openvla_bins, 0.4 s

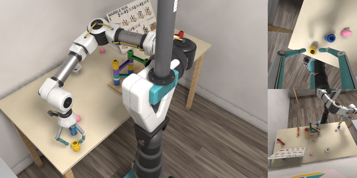R -292 244 1198, 0 70 71, 75 -47 46, 55, tips 0 -34 200, 29 17 199, -29 17 199. Base. Camera 1873, 0 -70 -71

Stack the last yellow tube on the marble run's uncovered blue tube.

128 144 146 128 129 129 81 128 128 128 128 128 128 128 128 128 128 128 128
